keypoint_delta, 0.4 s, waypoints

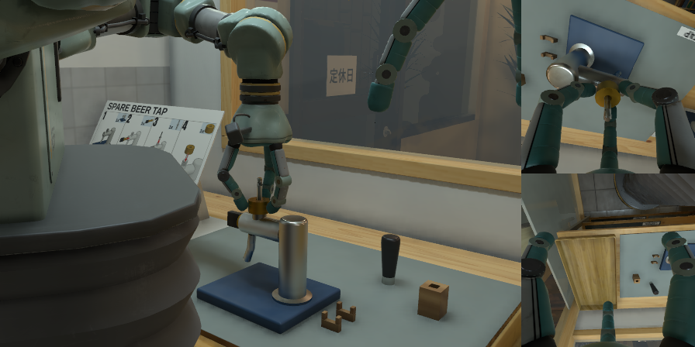R 173 29 401, 0 100 0, -29 0 96, 142, tips 0 -82 147, 71 41 147, -71 41 147. L -1 215 784, 0 100 0, -99 0 -13, 34, tips 0 25 147, 19 -16 146, -23 -9 146. Base. Camera 379, 0 21 98, 100 -1 0

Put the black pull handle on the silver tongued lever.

R500500500 L522450505502500452498500548t500511500i511498501m493491500 B500500500
